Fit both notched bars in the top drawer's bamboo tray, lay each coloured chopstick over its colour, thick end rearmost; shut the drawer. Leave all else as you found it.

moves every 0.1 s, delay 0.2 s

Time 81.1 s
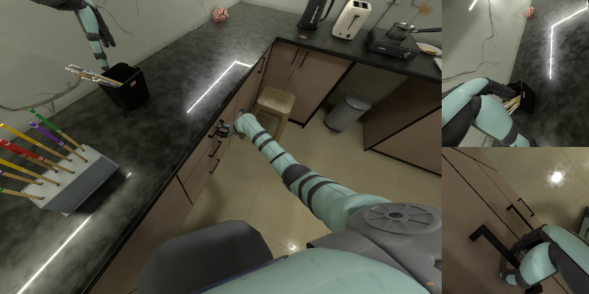C557 R502651375413526542523596488017t513524604i518554605m503554605e566609291 L440542334497600501528501404081t513510603i518411604m503410605e393528269

Rt500504500i500495500m500495500
Rt500504500i500495500m500495500
Rt499504500i500494500m500495500
Rt499504500i500496500m500495500
R501498499t500504500i500500499m500499500
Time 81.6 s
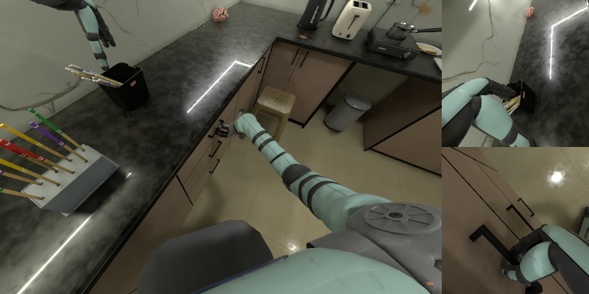C557 R502652375413526542523596488005t513530604i518547606m503547605e566609291 L440542334497600501528501404081t513510603i518411604m503410605e393528269

R503498498t500501500i500497499m500499500
R507498497501501500500t502514494i499487495m500495497
R510499495t504527486i498478490m501489494
R515498492500500500500t506536478i497473485m501485491
R525498486m501487492
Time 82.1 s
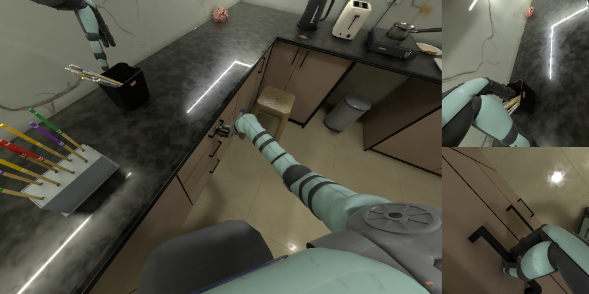C557 R503652374414526543523597488001t513531605i519545606m503545606e568610290 L440542334497600501528501404081t513510603i518411604m503410605e394528269

R538499480t505534479i497474485
R547499476
R551498476i497475485m501492495
R549499477t505528482i497475485m501496498
R547500477t505528483m501494497
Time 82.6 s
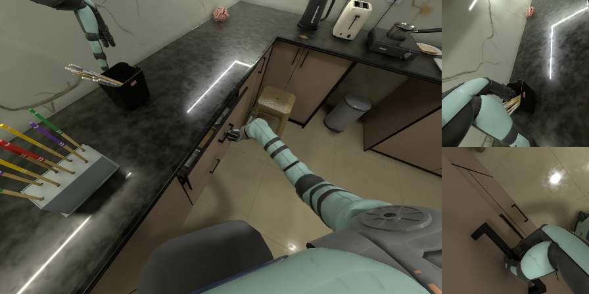C557 R517652367414526543523596488000t513538602i518542605m503537602e579612282 L440542334497600501528501404081t513510603i518411604m503410605e394528269

R547500478
R548499478
R549499478
R549499478i497475485
R550499477
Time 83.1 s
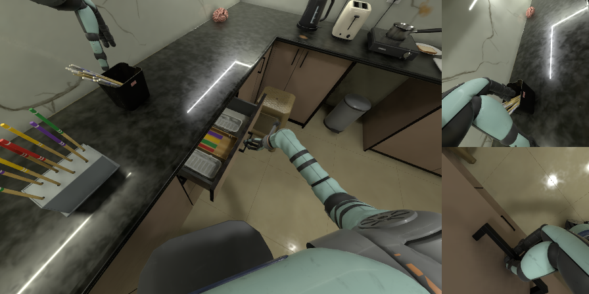C557 R543652354414526543523596488000t512538602i518542605m503536602e600609265 L440542334497600501528501404081t513510603i518411604m503410605e394528269

R550498477m501494496
R549498477
R547498478i497474485
R545498479e512491479
R544498480i497473484
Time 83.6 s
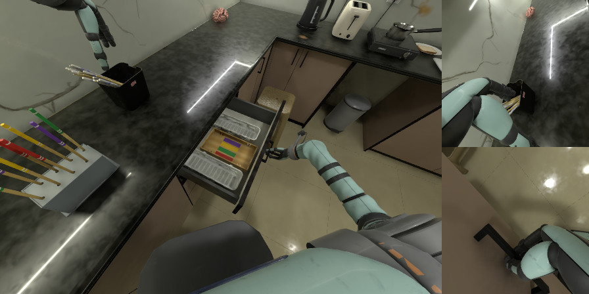C557 R568652342414526543523597488000t513538602i518542605m504536602e612603251 L440542335497600501528501404081t513510603i518411604m503410605e393529269

R540498482
R537497484
R530497487
R524497490
R516497494
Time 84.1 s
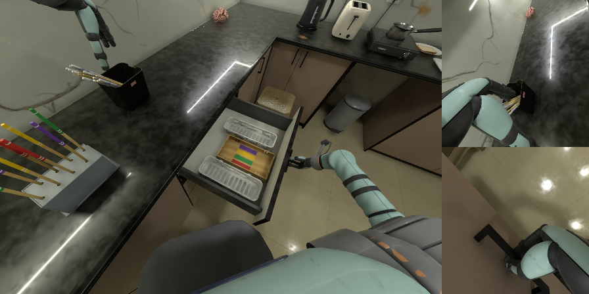C557 R588652332414526543523597488000t513538602i518543606m504536602e616598242 L440542335497600501528501404081t513510603i518411604m503410605e393529270

R512497496
R511497496
R512497495
hold
R505497499t506527484i497472483
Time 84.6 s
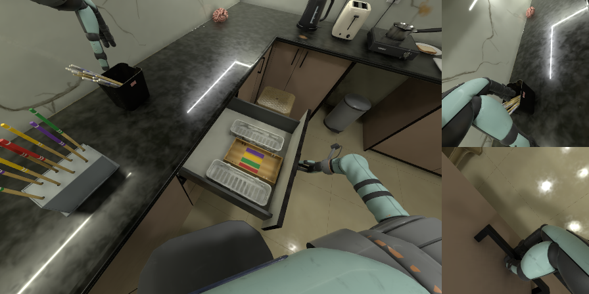C557 R595652328414526543523597488000t513538602i518543606m504536602e617597239 L440542335497600501528501404081t513510603i518411604m503410605e393529270

hold
hold
Rt503515493i498485493m500497498 L494497499502501502500
Rt500500499i500499500m500499500 L487496498505502503500
R503497500t500499500i500501500m500501500 L479495497507502505500
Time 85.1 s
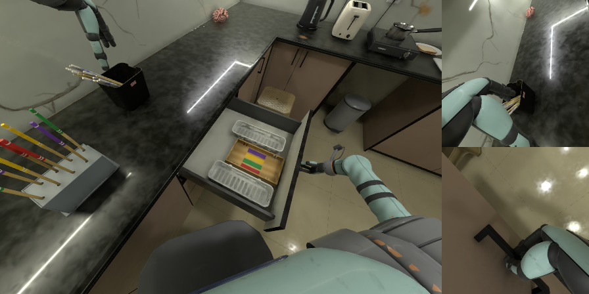C557 R596652328414526543523597488000t513538602i518543606m504536602e618597239 L440542335497600501528502404081t513510603i518411604m503410605e393529270

R504496499t500499500i499501500m500502500 L473493496509503507500
R511494495t499499500i499500499m500503500 L472492496510504507500
R519491490501500500500t499498500i499502500m500503500 L472491495510503507500
R527484485505499499500t499491500i500508498m500511500 L472491495510503508500
R530477482509499497500t499485500i500514497m500513499e503493480 L473491494510503508500
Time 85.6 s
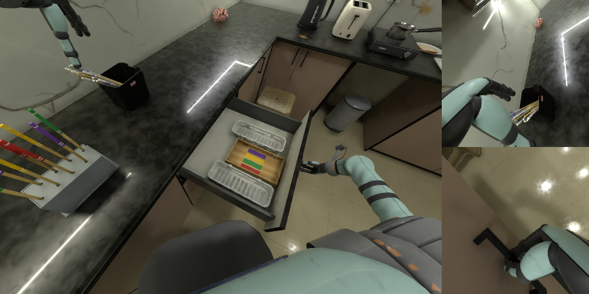C557 R599651327413526543523597488002t513532604i518549607m504544605e618596238 L427539334486598517521520404081t513510603i518411604m503410605e386533262

R520474486513498496500t500485501i500514496m499514499 L472492494510503507500
R509475491516497496500t500492501i500508499m499509500 L471494496510504507500
R504475494517497496500i500502501 L470495498509504508500e487515480
R502475495517498496500i500499501 L470494498509503508500e488515480
R502476495517498497500 L471493496510503507500
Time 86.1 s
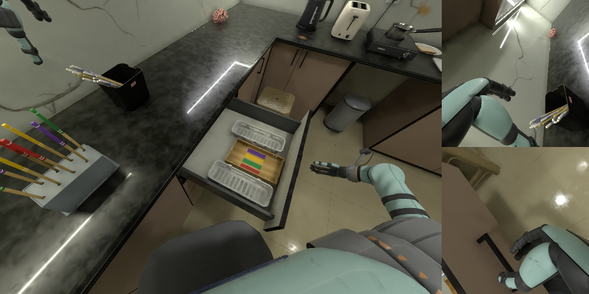C557 R609640321413521545529595510031t512517604i518562604m503561605e618594229 L411535333474589537510540409081t513510603i518411604m503410605e377540252

R502476493517497497500i500499500m500500501 L472492495510504507500
R501475493517497496500 L472492495511504507500
R501476493517498496500 L472493496511503508500
R499477494518498496500 L473493497510503508500
R498477494518497496500 L473493497510503507500
